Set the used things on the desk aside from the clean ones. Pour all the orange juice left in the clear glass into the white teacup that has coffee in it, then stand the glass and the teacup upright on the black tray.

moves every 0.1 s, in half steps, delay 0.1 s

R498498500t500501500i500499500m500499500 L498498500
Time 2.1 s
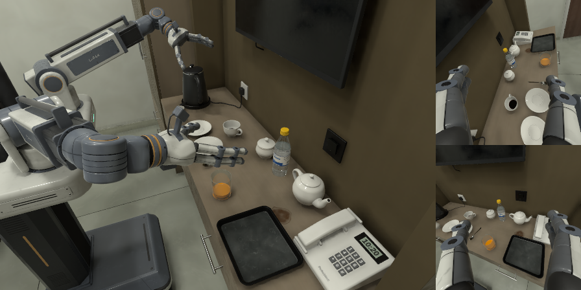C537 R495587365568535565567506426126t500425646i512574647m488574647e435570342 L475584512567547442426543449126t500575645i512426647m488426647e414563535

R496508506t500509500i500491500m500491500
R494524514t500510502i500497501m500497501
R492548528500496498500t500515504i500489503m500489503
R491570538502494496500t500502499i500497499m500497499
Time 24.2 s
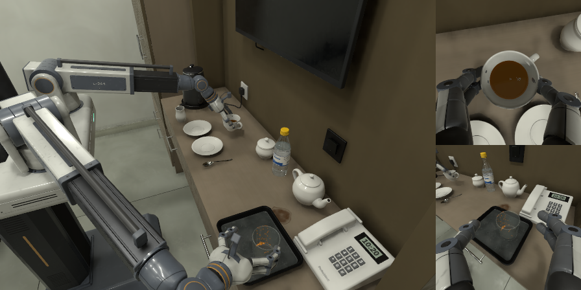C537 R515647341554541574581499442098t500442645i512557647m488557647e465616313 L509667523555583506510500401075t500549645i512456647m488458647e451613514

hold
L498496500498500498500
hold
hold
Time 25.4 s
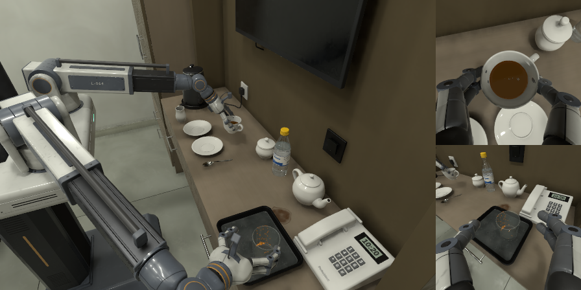C537 R515647341554541574581499442098t500442645i512557647m488557647e465616313 L509661506556583502504500400075t500549645i512456647m488458647e450608504

L498480386500524500500
L498482386498524500500
L500484386498524500500
L500486386500524498500
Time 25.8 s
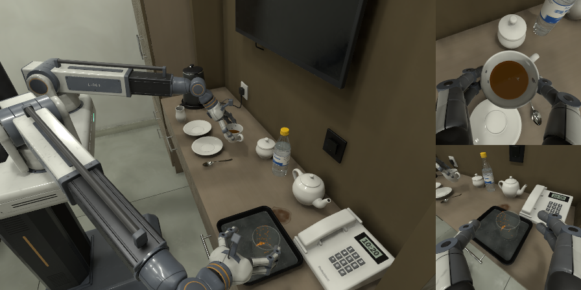C537 R515647341554541574581499442098t500442645i512557647m488557647e465616313 L509658483555583493488500401075t500549645i512456647m488458647e450605489

L500486386500524498500
L498488386498524500500
L500488386498524500500
L500490386500522500500
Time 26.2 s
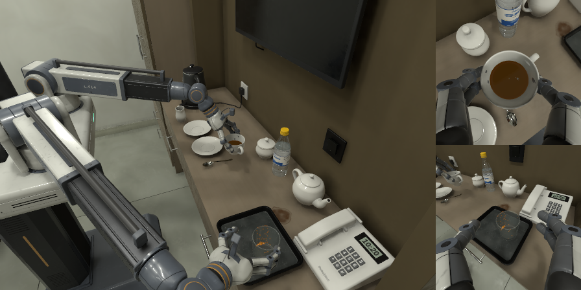C537 R515647341554541574581499442098t500442645i512557647m488557647e465616313 L509656459554583484471500404075t500549645i512456647m488458647e451604474

L500490388500522500500
L500494388500524500500
L500498388498524500500
L500502386498524500500
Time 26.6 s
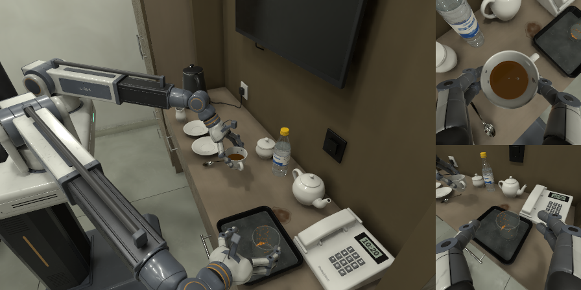C537 R515647341554541574581499442098t500442645i512557647m488557647e465616313 L510656435550583476456501410075t500549645i512456647m488458647e454603458

L498504386498524500500
L498510388500524498500
L498516388500522498500
L500524390498522500500
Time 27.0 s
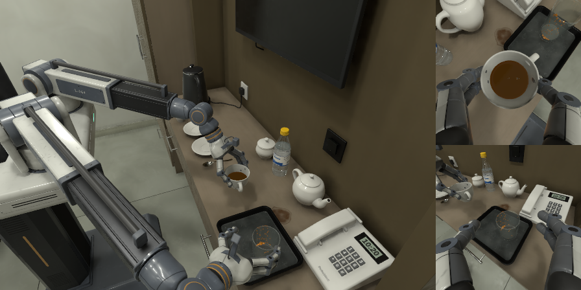C537 R515647341554541574581499442098t500442645i512557647m488557647e465616313 L510658412546583468442501418075t500549645i512456647m488458647e458605442

L500530392498520500500
L500536400500514500500
L501540410500508500500
L499542434
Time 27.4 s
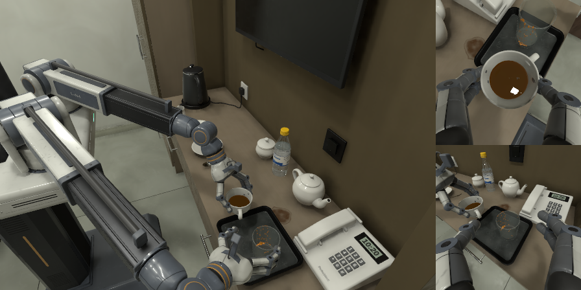C537 R515647341554541574581499442098t500442645i512557647m488557647e465616313 L510665390542583463433501426075t500549645i512456647m488458647e462610426

L497540458
L496534478
L496528492
L498518500
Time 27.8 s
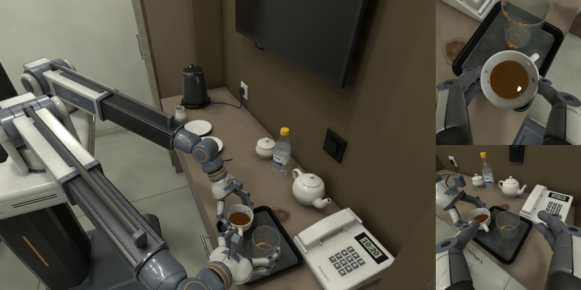C537 R515647341554541574581499442098t500442645i512557647m488557647e465616313 L510674381541583463432501426075t500549645i512456647m488458647e463618417

L498510502
L498504502
L498500502
hold
